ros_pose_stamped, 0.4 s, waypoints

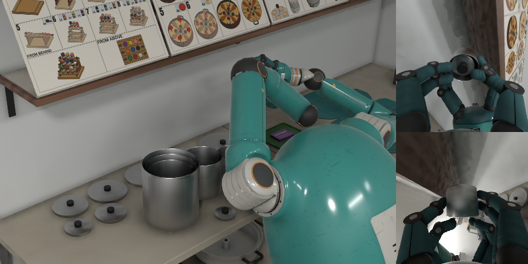R 519 -208 327, 57 80 16, 27 0 -96, 51, tips 0 -35 145, 12 34 146, -12 34 147. L 493 -201 317, 98 2 20, -19 -34 92, 28, tips 0 23 129, 12 -22 131, -12 -22 130. Base. Camera -751 1185 1110, 64 -60 -47, -68 -73 1
right_pose: {position: {x: 0.5189, y: -0.2077, z: 0.3273}, orientation: {x: -0.636, y: 0.128, z: -0.311, w: 0.694}}
right_gripper: {position: 0.0514}
right_thumb: {thumb_x: 0.0000, thumb_y: -0.0346, thumb_z: 0.1453}
right_index: {index_x: 0.0115, index_y: 0.0336, index_z: 0.1464}
right_middle: {middle_x: -0.0115, middle_y: 0.0340, middle_z: 0.1465}
left_pose: {position: {x: 0.4931, y: -0.2011, z: 0.3171}, orientation: {x: 0.513, y: 0.368, z: 0.637, w: 0.442}}
left_gripper: {position: 0.0281}
left_thumb: {thumb_x: 0.0000, thumb_y: 0.0231, thumb_z: 0.1294}
left_index: {index_x: 0.0115, index_y: -0.0221, index_z: 0.1306}
left_middle: {middle_x: -0.0115, middle_y: -0.0221, middle_z: 0.1304}
base: {forward: 0.0000, left: 0.0000, turn_left: 0.000}

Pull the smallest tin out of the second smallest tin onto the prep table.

right_pose: {position: {x: 0.5189, y: -0.2077, z: 0.3313}, orientation: {x: -0.607, y: 0.069, z: -0.362, w: 0.705}}
right_gripper: {position: 0.0368}
right_thumb: {thumb_x: 0.0000, thumb_y: -0.0120, thumb_z: 0.1394}
right_index: {index_x: 0.0115, index_y: 0.0160, index_z: 0.1425}
right_middle: {middle_x: -0.0115, middle_y: 0.0154, middle_z: 0.1426}
left_pose: {position: {x: 0.4945, y: -0.1997, z: 0.3171}, orientation: {x: 0.455, y: 0.331, z: 0.680, w: 0.471}}
left_gripper: {position: 0.0283}
left_thumb: {thumb_x: 0.0000, thumb_y: 0.0236, thumb_z: 0.1289}
left_index: {index_x: 0.0115, index_y: -0.0216, index_z: 0.1306}
left_middle: {middle_x: -0.0115, middle_y: -0.0222, middle_z: 0.1303}
base: {forward: 0.0000, left: 0.0003, turn_left: 0.000}
